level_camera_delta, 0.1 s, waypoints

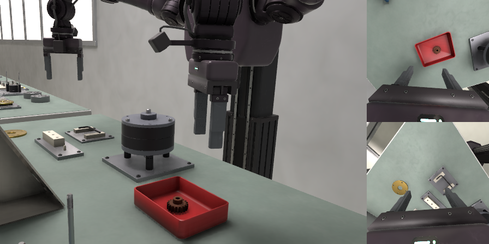R -385 102 1067, 1 100 1, 100 -1 2, 88. L 45 136 521, -1 100 0, -24 0 97, 75. Base. Camera 293, 1 22 98, 100 -4 0

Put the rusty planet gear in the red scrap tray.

R500500500500499500499 L545450475500492500513 B500501500
